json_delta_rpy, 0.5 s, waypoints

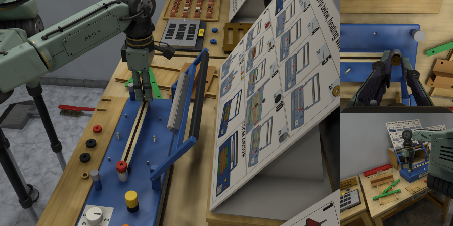R 601 -101 118, 0 0 -100, 1 100 0, 18. Base. Camera 793 -822 660, -13 76 -64, 99 14 -4

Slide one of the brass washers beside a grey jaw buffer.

{"arm": {"position": {"x": 0.5, "y": 0.3, "z": 4.9}, "grip": 0.11}, "base": {"forward": 0.0, "left": -0.1, "turn_left": 0.0}}
